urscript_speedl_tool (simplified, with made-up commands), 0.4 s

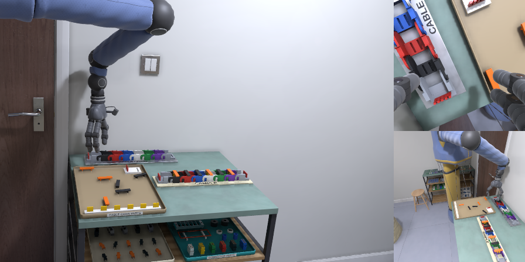R -358 620 1741, 7 99 -8, -16 -7 -99, 102, tips 0 -68 177, 15 57 178, -15 57 178. Base. Camera 717, 3 29 96, 100 -10 0

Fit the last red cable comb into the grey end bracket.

speedl(in_tool([0.071, 0.013, 0.005, -0.07, -0.17, 1.43]), a=5)
rq_move(123)
set_thumb([0.000, 0.031, -0.002])
set_index([0.000, -0.014, 0.000])
set_middle([0.000, -0.014, 0.000])
set_base([0.000, 0.000, 0.000])
